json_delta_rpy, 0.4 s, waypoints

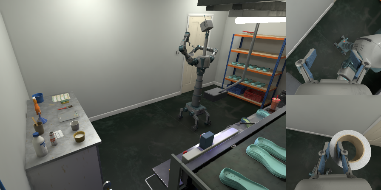R 552 -233 1298, 72 25 -64, 31 -95 -2, 21. L 233 195 1529, 32 -29 -90, -71 -70 -3, 96. Base. Camera -2001 2263 1972, 79 -43 -43, -48 -88 0

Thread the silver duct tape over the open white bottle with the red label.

{"right": {"position": {"x": -0.7, "y": 3.6, "z": 1.5}, "rotation": {"roll": -0.3, "pitch": -0.2, "yaw": 0.0}, "grip": 0.01}, "left": {"position": {"x": -0.5, "y": 4.3, "z": -0.4}, "rotation": {"roll": -0.2, "pitch": 0.0, "yaw": 0.0}}, "base": {"forward": -0.9, "left": 125.3, "turn_left": 9.7}}
